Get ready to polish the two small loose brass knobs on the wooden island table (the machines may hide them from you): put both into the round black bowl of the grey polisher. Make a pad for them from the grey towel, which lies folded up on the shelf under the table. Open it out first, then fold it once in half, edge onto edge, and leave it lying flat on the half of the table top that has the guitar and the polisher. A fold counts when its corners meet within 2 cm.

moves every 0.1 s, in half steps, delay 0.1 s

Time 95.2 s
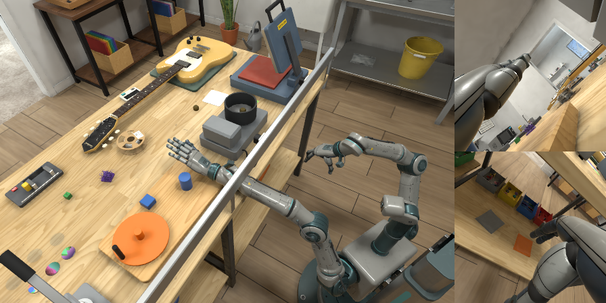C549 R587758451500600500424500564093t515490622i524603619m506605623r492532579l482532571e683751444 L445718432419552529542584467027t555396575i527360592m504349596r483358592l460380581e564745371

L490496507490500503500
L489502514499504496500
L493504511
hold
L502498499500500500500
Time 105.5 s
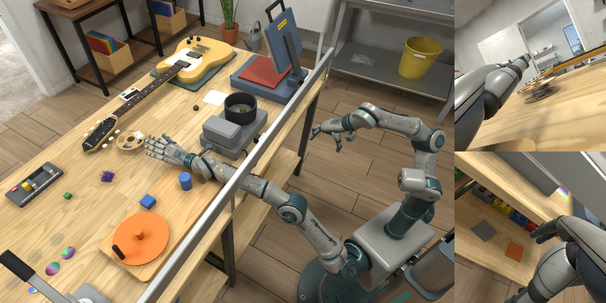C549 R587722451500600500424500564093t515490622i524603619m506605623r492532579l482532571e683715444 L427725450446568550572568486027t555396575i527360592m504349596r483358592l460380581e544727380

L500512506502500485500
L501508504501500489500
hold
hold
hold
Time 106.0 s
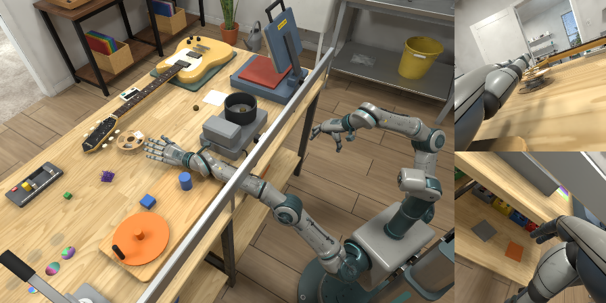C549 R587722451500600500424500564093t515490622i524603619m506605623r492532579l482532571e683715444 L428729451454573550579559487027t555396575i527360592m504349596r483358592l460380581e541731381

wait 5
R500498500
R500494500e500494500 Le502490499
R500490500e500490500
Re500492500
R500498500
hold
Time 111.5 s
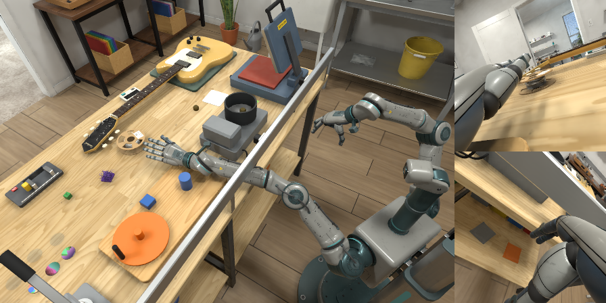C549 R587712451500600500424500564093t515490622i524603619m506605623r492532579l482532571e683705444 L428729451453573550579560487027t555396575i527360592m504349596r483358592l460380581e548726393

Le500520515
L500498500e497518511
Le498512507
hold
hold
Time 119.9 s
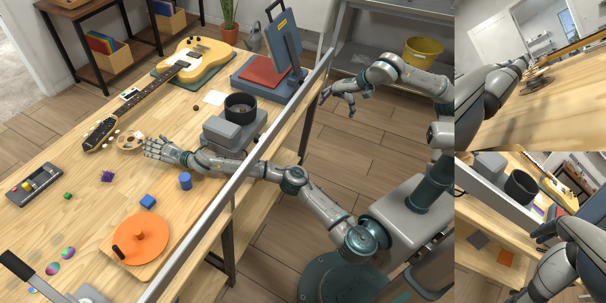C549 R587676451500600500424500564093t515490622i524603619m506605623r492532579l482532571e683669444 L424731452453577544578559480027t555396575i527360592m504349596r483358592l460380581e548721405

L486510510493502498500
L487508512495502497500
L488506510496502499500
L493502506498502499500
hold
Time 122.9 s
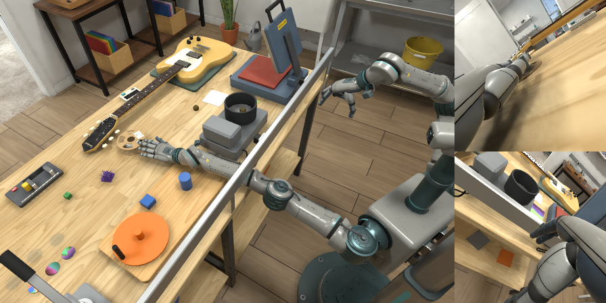C549 R587676451500600500424500564093t515490622i524603619m506605623r492532579l482532571e683669444 L419738455461587531581548468028t555396575i527360592m505347593r483358592l460380581e532720390

R500502500 L500500500
R500508500e500508500 Lm500506506e493504492
R500514500e500516500 Lm500505506e492508486
R498514501e499516498 L500504500
R498508501
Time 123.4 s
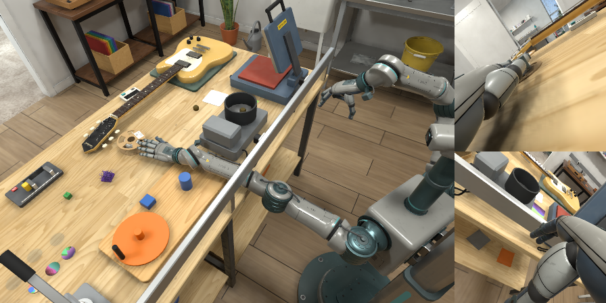C549 R588678451500600500424500564093t515490622i524603619m506605623r492532579l482532571e683671444 L419738455461587531581548468027t555396575i527360592m505348594r483358592l460380581e531720389

Lm499505506
Lm499506507
Lm499506507
Lm499506507
Lm499507507
L499508496496502499500m499507508
L500510494493504498500
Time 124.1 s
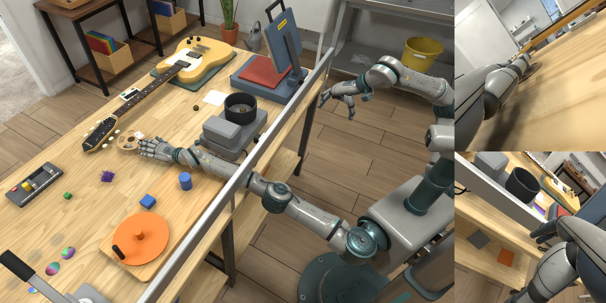C549 R588679451500600500424500564093t515490622i524603619m506605623r492532579l482532571e683672444 L419738455460586531581549467027t555396575i527360592m504349595r483358592l460380581e531721388

L507508494m499506507
L513506494498498494500m499507509
L517506495m499508509
L518504490496498495500m499509510
L519506486493500498500m499507508
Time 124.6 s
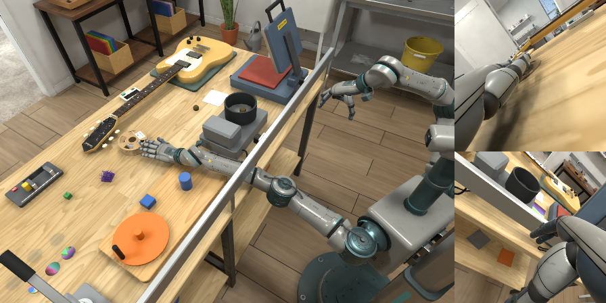C549 R588679451500600500424500564093t515490622i524603619m506605623r492532579l482532571e683672444 L422738454462587529581547466027t555396575i527360592m505348595r483358592l460380581e536721394

L516510483490502501500m499509510
L511512488m499509510
hold
hold
Lm500509509
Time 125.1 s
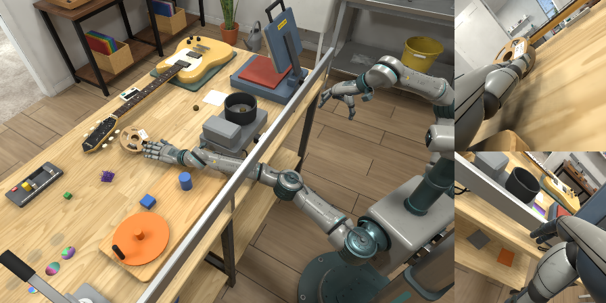C549 R588679451500600500424500564093t515490622i524603619m506605623r492532579l482532571e683672444 L424738451460588526580547464026t555396575i527360592m504350597r483358592l460380581e543721401

hold
L498508501497500497500
L494506500496500499500
L494506500496502499500
L494506502m500508508
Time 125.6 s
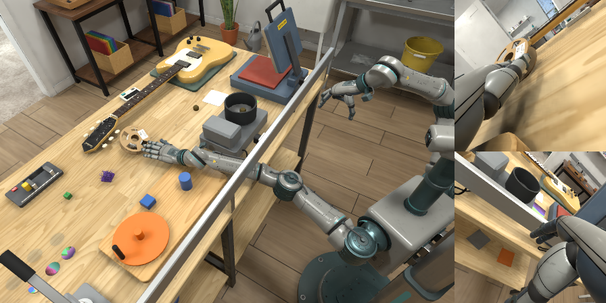C549 R588679451500600500424500564093t515490622i524603619m506605623r492532579l482532571e683672444 L424737451458588525579548463026t555396575i527360592m504352598r483358592l460380581e542721400

L495506504
L495506504
L495506506501500496500
L497506505503498495500m500507508
L497506505503498495500
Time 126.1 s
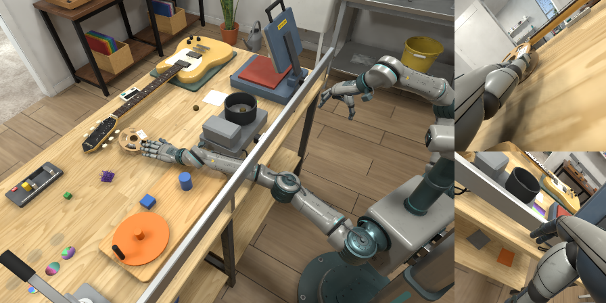C549 R588679451500600500424500564093t515490622i524603619m506605623r492532579l482532571e683672444 L423737452459588525580548463026t555396575i527360592m504352598r483358592l460380581e540721398

L495506506503500495500m500506507
L495506506503500497500m500506506
L495508506503500497500
L498506507503500495500
L497506505503500495500m500505506
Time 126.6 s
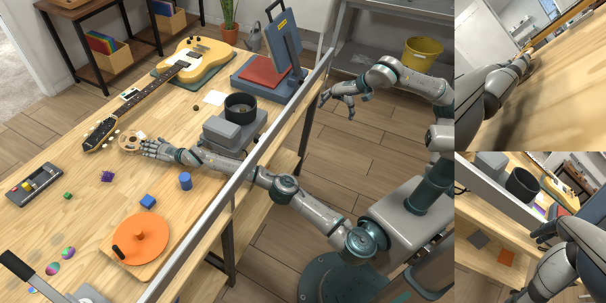C549 R588679451500600500424500564093t515490622i524603619m506605623r492532579l482532571e683672444 L422737453460587528581548466026t555396575i527360592m504351598r483358592l460380581e538721397

Lm500505506
L499506502
Lm499505505
hold
hold
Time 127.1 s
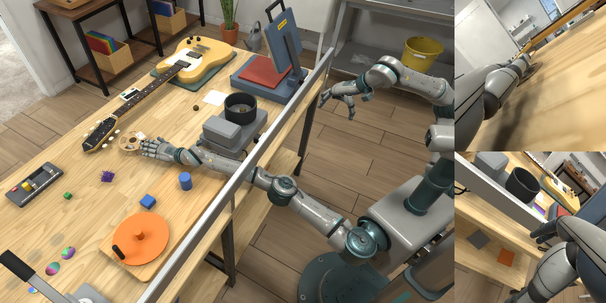C549 R588679451500600500424500564093t515490622i524603619m506605623r492532579l482532571e683672444 L421737454461587529581548466026t555396575i527360592m504351598r483358592l460380581e537721395

L498502501501500502500
L494496502502500508500
L492496502
L490500503499502502500
L488500502499504502500
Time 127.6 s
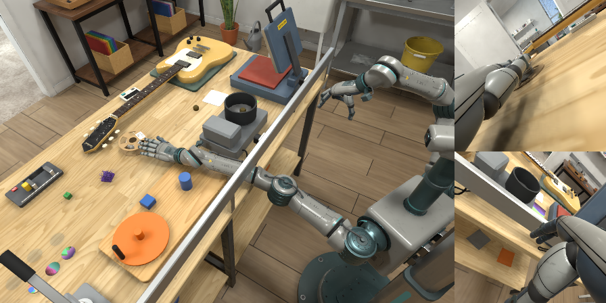C549 R588679451500600500424500564093t515490622i524603619m506605623r492532579l482532571e683672444 L420736454457585530579551466024t555396575i527360592m504354601r483358592l460380581e537721395

L490502503m501501501
L496508501499502496500m501500500
L504516499495502491500m501499499
L504514499496500493500m500499499
Lm500501501
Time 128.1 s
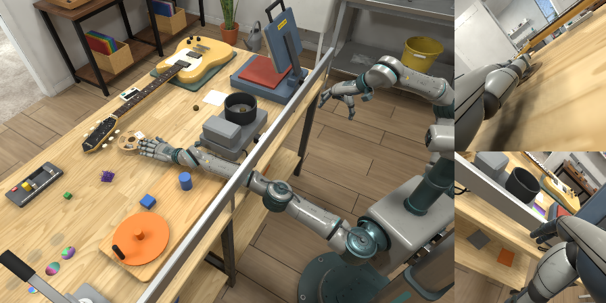C549 R588679451500600500424500564093t515490622i524603619m506605623r492532579l482532571e683672444 L419737454460587529579549464026t555396575i527360592m505350596r483358592l460380581e532721389

L500508500
hold
Li500502502
hold
L502504499i499501501
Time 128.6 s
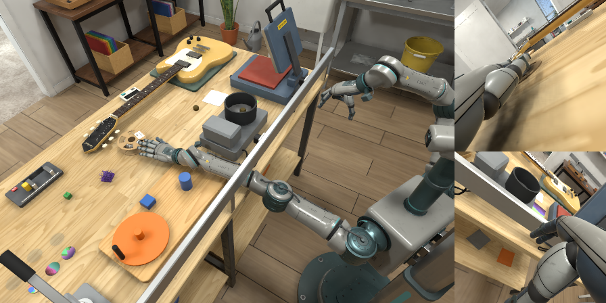C549 R588679451500600500424500564093t515490622i524603619m506605623r492532579l482532571e683672444 L419738454460587529580549464027t555396575i527360593m505349595r483358592l460380581e532721389

L504504499499498496500i499500499m499503504
L504502499i499499499m499503505
L504502499499498498500
L505502496498498501500m499505506
L507504494494498502500m499503504
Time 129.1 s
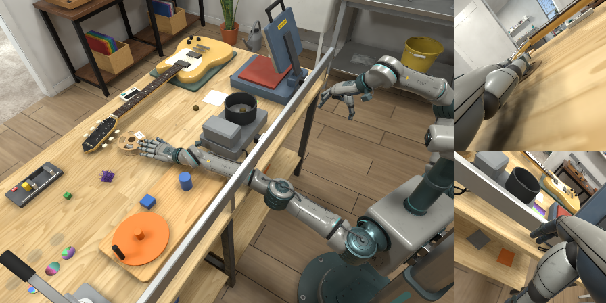C549 R588679451500600500424500564093t515490622i524603619m506605623r492532579l482532571e683672444 L420738454460587528580548465027t555396575i526360592m505349595r483358592l460380581e533721391

L508504491492500500500i501500500m499503504
L508504491492500500500
L507502489492500502500
L507504489490500503500m500504505
L507504489492500502500
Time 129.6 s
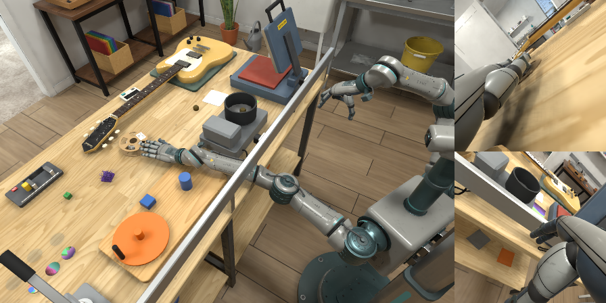C549 R588679451500600500424500564093t515490622i524603619m506605623r492532579l482532571e683672444 L422738451457588522579548462027t555396575i527360592m504349596r483358592l460380581e539721397

L507504489492502502500m500504505
hold
hold
Lm500505505
hold
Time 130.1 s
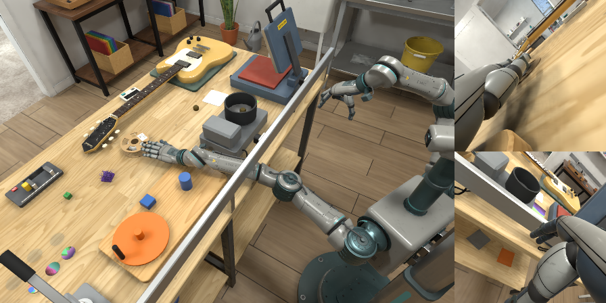C549 R588679451500600500424500564093t515490622i524603619m506605623r492532579l482532571e683672444 L423738450456588519578548459027t555396575i527360592m504349596r483358592l460380581e542721400

Lm500504504
L504504499499498498500m500506506
L505504496e504510507
L508502498498498499500m500507507e507508508
L508502498
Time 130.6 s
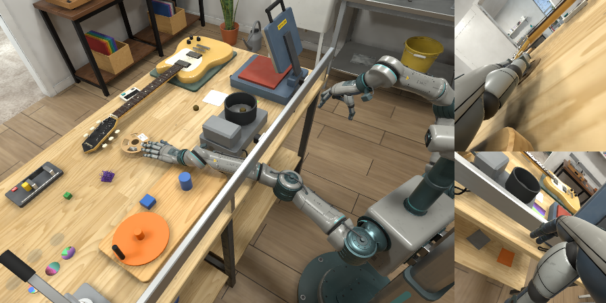C549 R588679451500600500424500564093t515490622i524603619m506605623r492532579l482532571e683672444 L423738449456588518578548460026t555396575i527360592m504350596r483358592l460380581e543722401

L504500499502498499500m501506506
L498498501505500503500m501506506
L496496501508502506500m501504505
L496492501508502506500m500503504
Lm500503504
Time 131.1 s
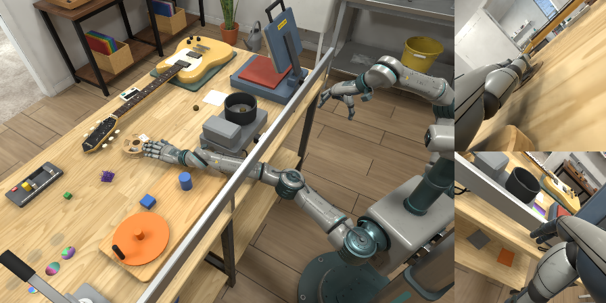C549 R587679451500600500424500564093t515490622i524603619m506605623r492532579l482532571e683672444 L423736449452585522576553462024t555396575i527360592m505355602r483358592l460380581e545723403

L498496501501500502500m500499500
Lm500496496
L500500500m500495494
hold
L498494501502500501500m500498498
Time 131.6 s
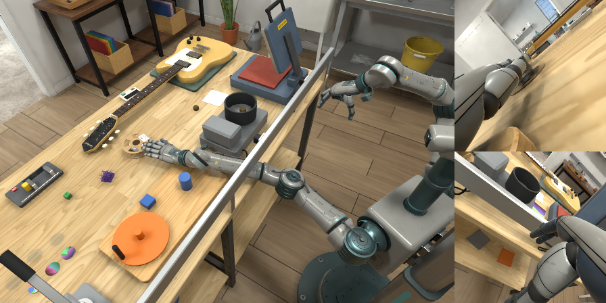C549 R587679451500600500424500564093t515490622i524603619m506605623r492532579l482532571e683672444 L423736449452585523576553462026t555396575i527360592m505352598r483358592l460380581e545723403

L496490501507500504500
L496488499508500506500
L498488499508500506500
L498492501
hold
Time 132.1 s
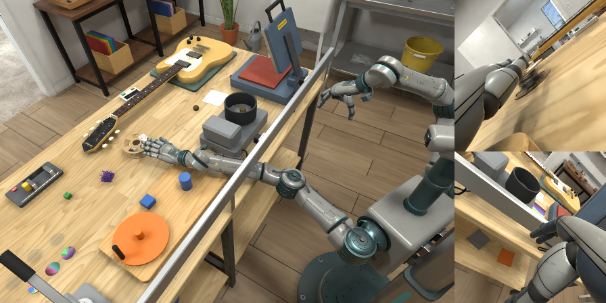C549 R587679451500600500424500564093t515490622i524603619m506605623r492532579l482532571e683672444 L422733449449581527573558465026t555396575i527360592m505350597r483358592l460380581e546722403

L500500500
hold
hold
L505496503510500499500
L511490503520498496500
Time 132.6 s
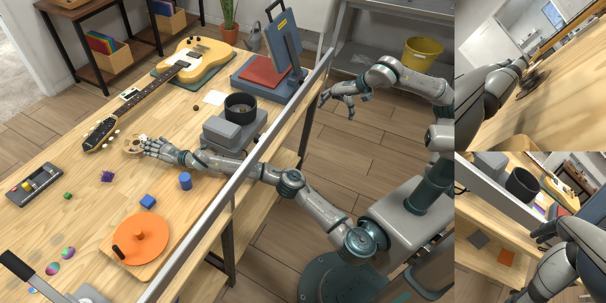C549 R587679451500600500424500564093t515490622i524603619m506605623r492532579l482532571e683672444 L422733450449581529573559466026t555396575i527360592m505350597r483358592l460380581e546722403

L515488500524496495500
L515486500526496496500
L513488500526496496500
L513488500524496495500
L508492500513498496500
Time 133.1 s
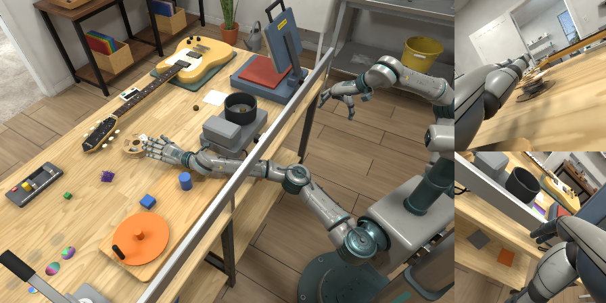C549 R587679451500600500424500564093t515490622i524603619m506605623r492532579l482532571e683672444 L426729451451574545577562483026t555396575i527360592m505350597r483358592l460380581e551721407

hold
L500500500502500499500
hold
hold
L500500500e498508501
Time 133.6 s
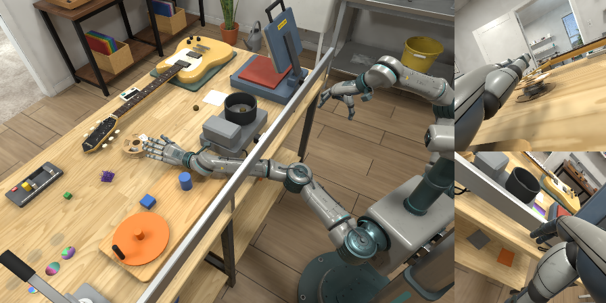C549 R587679451500600500424500564093t515490622i524603619m506605623r492532579l482532571e683672444 L427729451451573548578561486026t555396575i527360592m505350597r483358592l460380581e552720407

R500504500 Le500512500
R500514500e500514500 L500500500e498508499
R500522500e500524500 Le497508497
R500528500e500530500 Le496512495
R500532500e500532500 Le496516495
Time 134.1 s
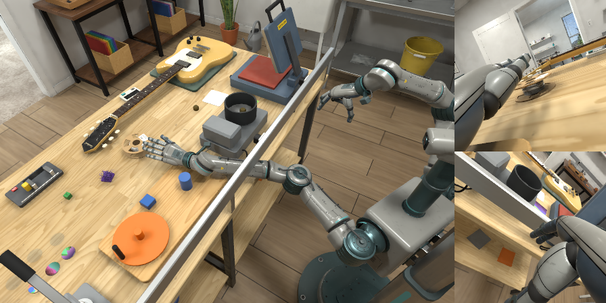C549 R588682451500600500424500564093t515490622i524603619m506605623r492532579l482532571e684674444 L427729451451573548578561486026t555396575i527360592m505350597r483358592l460380581e552722407

R500532500e499532498 Le496516495
R500530500e499530498 Le496514495
R500524500e500526500 L500500500e496512495
R500516500e500516500 Le497510497
hold
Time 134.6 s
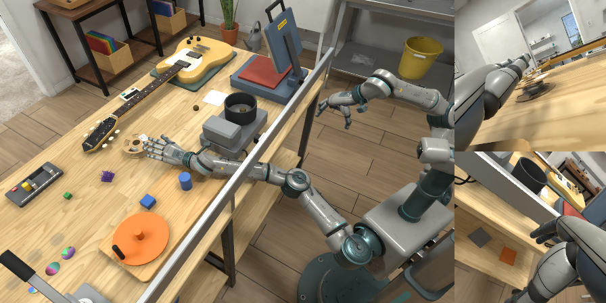C549 R588690451500600500424500564093t515490622i524603619m506605623r492532579l482532571e683683444 L427729451451573548578561485026t555396575i527360592m505350597r483358592l460380581e551726406

hold
hold
R500502500
hold
hold
Le499486498
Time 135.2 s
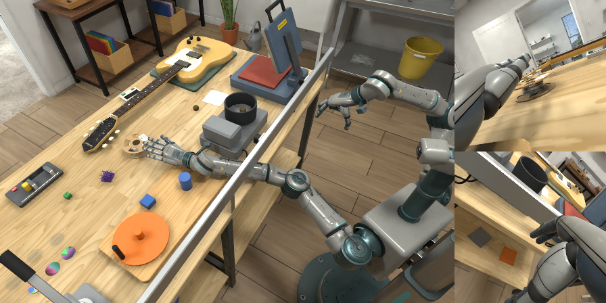C549 R587691451500600500424500564093t515490622i524603619m506605623r492532579l482532571e684683444 L427729451451573548578561486026t555396575i527360592m505350597r483358592l460380581e551727406

Le503478497
Le503480497
hold
L500502500
hold
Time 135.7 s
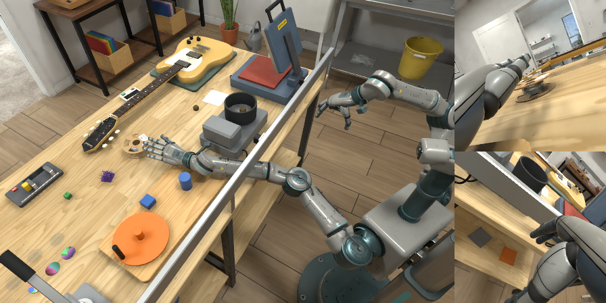C549 R587691451500600500424500564093t515490622i524603619m506605623r492532579l482532571e684683444 L427729451451573548578561486026t555396575i527360592m505350597r483358592l460380581e551723405

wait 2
R500504500e500506500 Le499500496
R500514500e500516500 L500498500e498504494
R500522500e500524500 L500498500e496510493
R500526500e500526500 L500500500e496514493
R500524500e500524500 Le496516495
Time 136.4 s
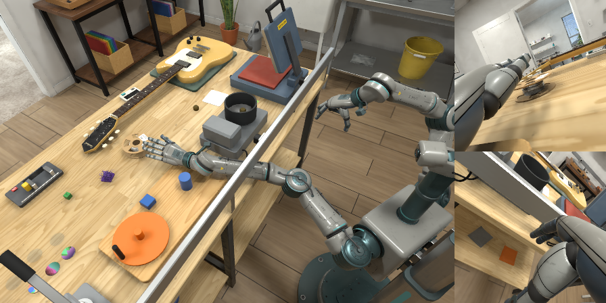C549 R588694451500600500424500564093t515490622i524603619m506605623r492532579l482532571e683686444 L427728451451573548578561486026t555396575i527360592m505350597r483358592l460380581e551724404

R500516500e500516500 L500500500
hold
R500502500
hold
hold
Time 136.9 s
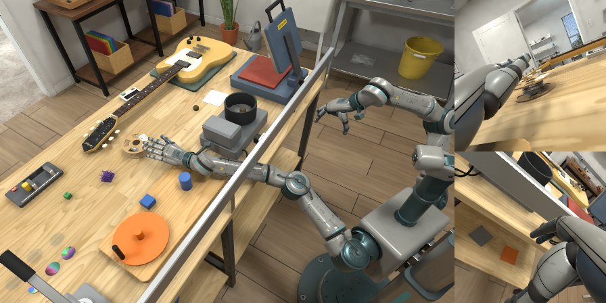C549 R588697451500600500424500564093t515490622i524603619m506605623r492532579l482532571e683690444 L427728451451573548578561486026t555396575i527360592m505350597r483358592l460380581e550727403

hold
hold
Le501488496
Le502480493
hold
Le501488496
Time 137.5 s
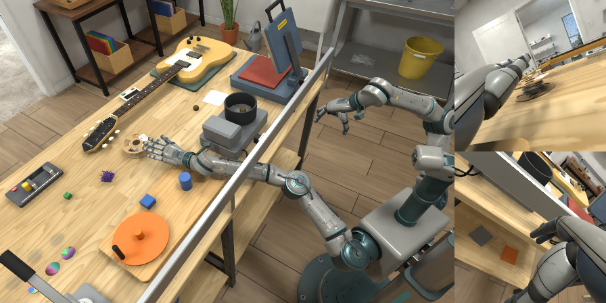C549 R588697451500600500424500564093t515490622i524603619m506605623r492532579l482532571e683690444 L427729451451573548578561486026t555396575i527360592m505350597r483358592l460380581e551725403

hold
hold
hold
R500502500
R500508500e500508500 Le498506499
R500518500e500518500 Le496514495
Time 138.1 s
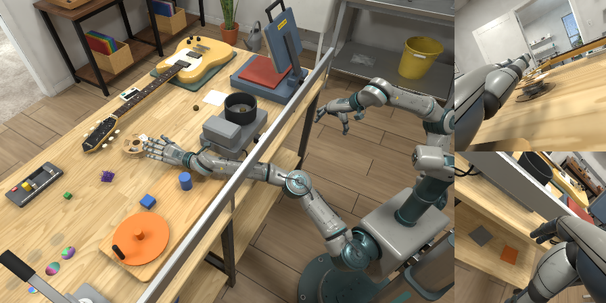C549 R588698451500600500424500564093t515490622i524603619m506605623r492532579l482532571e683690444 L427728451451573548578561486026t555396575i527360592m505350597r483358592l460380581e551723402

R500526500e500526500 Le493518492
R500530500e500530500 Le493520490
R500528500e500528500 Le493520492
R500522500e500522500 Le496516493
R500512500e500512500 L500502500
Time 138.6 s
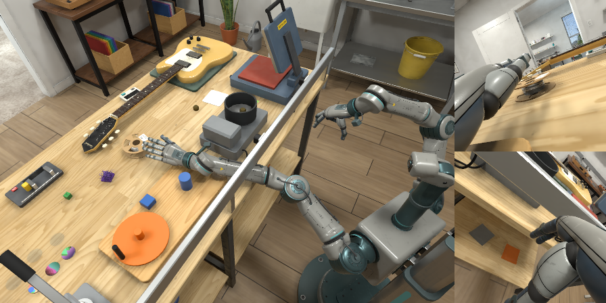C549 R587705451500600500424500564093t515490622i524603619m506605623r492532579l482532571e684697444 L427729451451573548578561485026t555396575i527360592m505350597r483358592l460380581e550728400

L500500500
hold
L500500500
hold
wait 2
Le500486494
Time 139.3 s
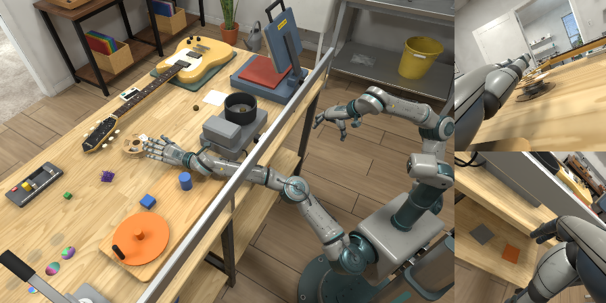C549 R588706451500600500424500564093t515490622i524603619m506605623r492532579l482532571e683699444 L427729451451573548578562486026t555396575i527360592m505350597r483358592l460380581e549729400

L500502500e501476489
Le501478489
hold
hold
hold
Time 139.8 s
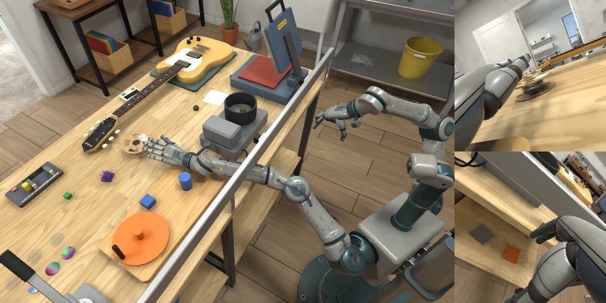C549 R588706451500600500424500564093t515490622i524603619m506605623r492532579l482532571e683699444 L427729451451573548577562486026t555396575i527360592m505350597r483358592l460380581e550725398

R500504500 L500498500
R500512500e500512500 Le496508493
R500522500e499524498 Le493518490
R500526500e499528498 L500502500499500498500e493524490
R500522500e500522500 Le494520493
R500514500e500514500
